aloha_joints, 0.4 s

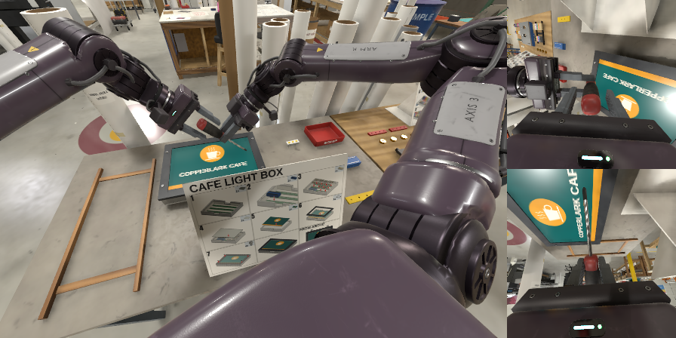R joints -41 119 39 106 -32 41 75, 526 -183 1119, 16 69 -71, -97 23 0, 27. L joints 105 8 -91 66 -61 40 150, 532 -146 1153, -16 -64 -75, 17 73 -66, 55. Torso joints 755. Base. Head -32 50. Camera 122 -43 1460, 54 -34 -77, -53 -85 0
[1.837, 0.146, -1.592, 1.157, -1.067, 0.693, 2.622, 0.50, -0.714, 2.083, 0.687, 1.844, -0.561, 0.721, 1.308, 0.24, 0.755, 0.000, 0.000, 0.000, -0.557, 0.879]

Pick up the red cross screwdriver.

[1.800, 0.130, -1.583, 1.170, -1.039, 0.639, 2.640, 0.50, -0.714, 2.083, 0.688, 1.845, -0.561, 0.721, 1.309, 0.00, 0.755, 0.000, 0.000, 0.000, -0.557, 0.879]
